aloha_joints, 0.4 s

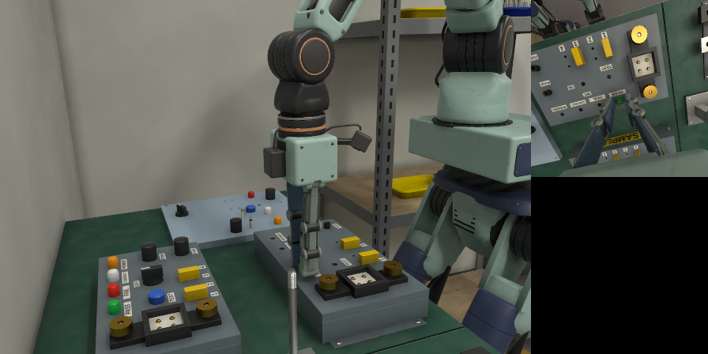R joints -32 39 -14 107 16 36 8, 476 168 58, 0 0 -100, 1 100 0, 23. Torso joints 380. Base. Camera 713 704 348, -31 -91 -28, -94 33 -3
[-0.557, 0.675, -0.252, 1.867, 0.273, 0.636, 0.142, 0.17, 0.380, 0.000, 0.000, 0.000]

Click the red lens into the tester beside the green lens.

[-0.543, 0.604, -0.269, 1.893, 0.250, 0.680, 0.129, 0.17, 0.380, 0.000, 0.000, 0.000]
